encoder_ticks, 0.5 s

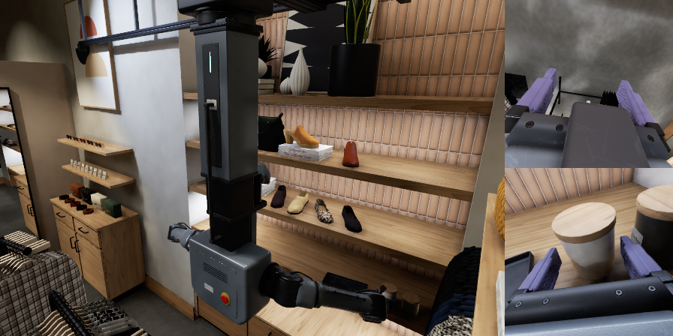R joints 71 48 -119 69 26 -29 -79, 734 -423 47, 96 -11 -25, -11 -99 0, 90. L joints 40 71 -62 124 -81 -23 137, 314 341 -8, 0 0 -100, 0 -100 0, 94. Torso joints 521. Base. Camera -749 -739 1131, 74 62 -27, 64 -76 0
2853,2598,699,2832,2348,1713,1150,90,2505,2860,1344,3461,1124,1786,3609,94,521,0,0,2048

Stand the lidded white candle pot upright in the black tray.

2829,2531,724,2703,2314,1760,1192,90,2505,2860,1344,3461,1124,1787,3609,94,521,0,0,2048
